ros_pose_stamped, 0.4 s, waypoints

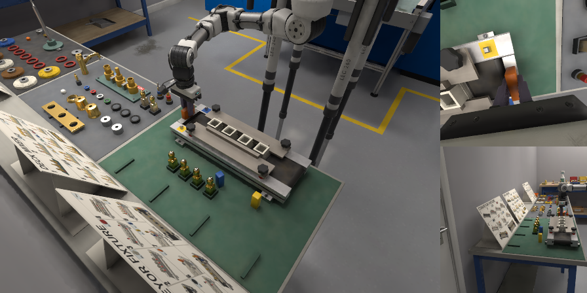R 580 -255 84, 0 0 -100, -2 -100 0, 17. Base. Camera 1120 324 715, -54 -42 -73, -61 79 0
pose: {position: {x: 0.5803, y: -0.2545, z: 0.0835}, orientation: {x: 1.000, y: -0.010, z: 0.002, w: 0.000}}
gripper: {position: 0.0173}
base: {forward: 0.0000, left: 0.0000, turn_left: 0.000}

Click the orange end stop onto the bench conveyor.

pose: {position: {x: 0.5803, y: -0.2545, z: 0.0845}, orientation: {x: 1.000, y: -0.006, z: 0.001, w: -0.001}}
gripper: {position: 0.0363}
base: {forward: -0.0004, left: -0.0004, turn_left: 0.000}
